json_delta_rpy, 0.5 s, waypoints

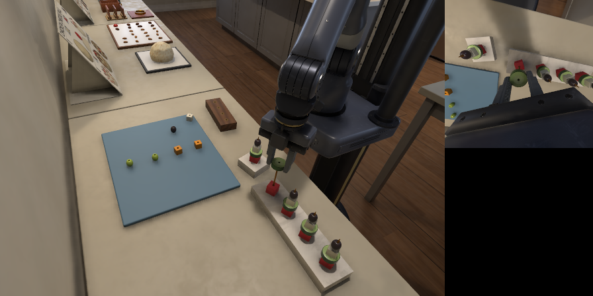R 370 201 134, 0 0 -100, -47 88 0, 35. Base. Camera 714 554 590, -35 -66 -66, -90 43 5

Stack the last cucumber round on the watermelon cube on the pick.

{"arm": {"position": {"x": 0.6, "y": -0.4, "z": -5.3}, "grip": 0.27}}
